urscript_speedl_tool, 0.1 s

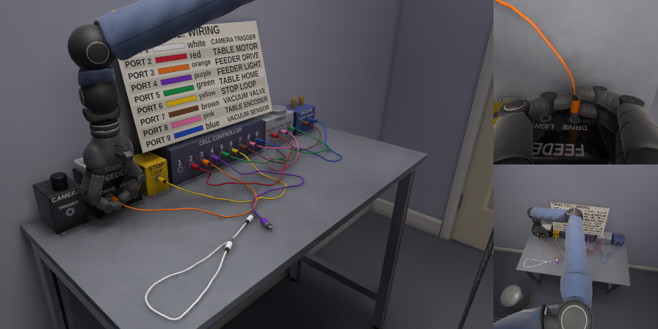R -303 467 797, 1 100 -1, -69 0 -72, 5, tips 0 -16 157, 15 8 160, -15 15 159. Camera 505, 0 41 91, 100 0 0

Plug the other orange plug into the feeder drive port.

speedl(in_tool([-0.021, 0.001, -0.002, 0.00, 0.00, 0.00]), a=5)
rq_move(255)
set_thumb([0.000, 0.000, 0.000])
set_index([0.000, 0.000, 0.000])
set_middle([0.000, 0.000, 0.000])
